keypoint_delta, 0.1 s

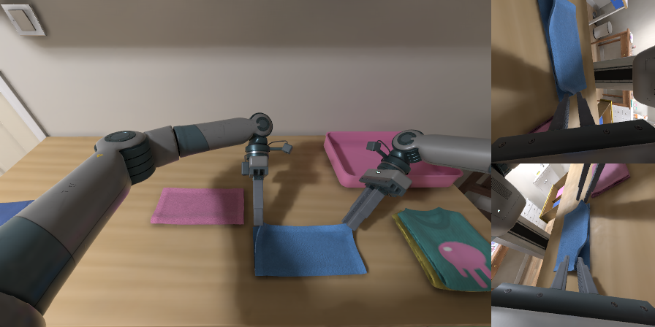R 279 506 320, -61 59 -53, 0 67 74, 20. L 34 505 328, 0 64 -77, 0 -77 -64, 18. Base. Head 0 42. Camera 1314, 0 67 74, 100 0 0

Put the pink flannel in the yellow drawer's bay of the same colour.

R508479506500505502504510509 L497478516504503502500508510 B500500500
